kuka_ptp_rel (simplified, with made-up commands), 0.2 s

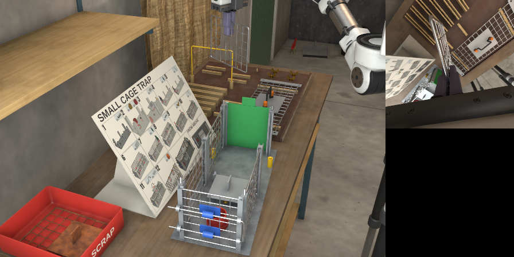R joints 55 120 -68 94 -58 107 -100, 685 8 321, 1 0 -100, -50 -87 0, 3. Torso joints 573. Base. Camera 265 1237 732, 35 -78 -51, -92 -40 -2

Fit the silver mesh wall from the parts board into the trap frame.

PTP_REL {A1 -1.32, A2 -0.26, A3 2.75, A4 3.67, A5 1.81, A6 0.50, A7 12.38}
GRIP(0.0)
SET_torso({t1 1.3})
